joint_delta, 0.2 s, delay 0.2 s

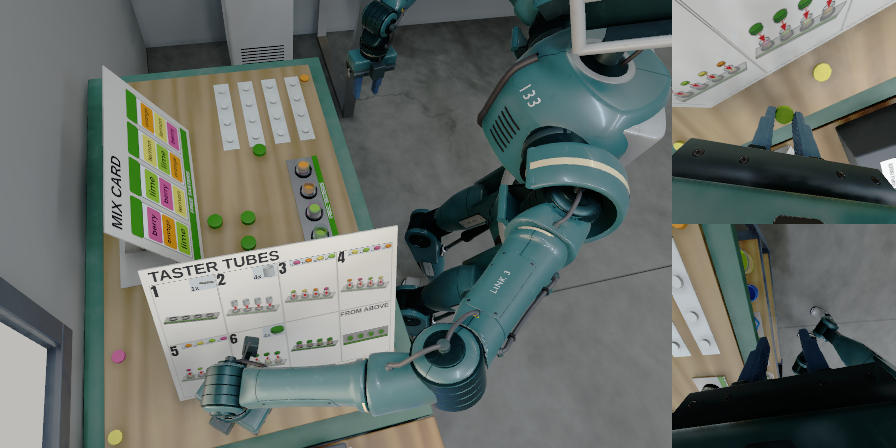R joints 91 53 -107 114 -96 75 116, 405 -218 95, -1 0 -100, -81 -59 0, 41. L joints 92 67 -118 58 -75 68 -116, 455 588 62, 0 0 -100, -97 23 0, 24. Torso joints 429. Base. Camera 337 682 945, 5 -50 -86, -97 -24 9

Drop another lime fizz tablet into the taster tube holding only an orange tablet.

R499500499499499499500500 L645553516653424629613494 T501 B500500500
